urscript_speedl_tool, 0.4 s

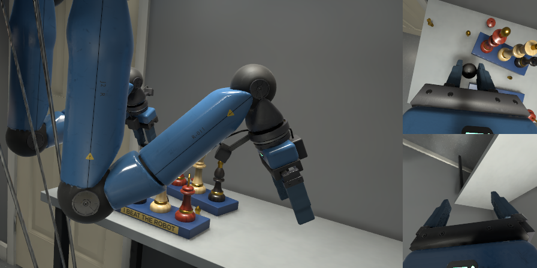R 191 244 690, 45 89 7, -10 -3 99, 94. L -143 291 1262, 23 88 42, 87 0 -49, 35. Base. Camera 467, 2 19 98, 99 -10 0

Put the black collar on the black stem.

speedl(in_tool([0.000, 0.000, 0.000, 0.00, 0.00, 0.00]), a=5) # right
rq_move(0) # right
speedl(in_tool([-0.162, 0.102, -0.106, -0.02, -0.01, 0.02]), a=5) # left
rq_move(255) # left
set_base([0.000, 0.000, 0.000])
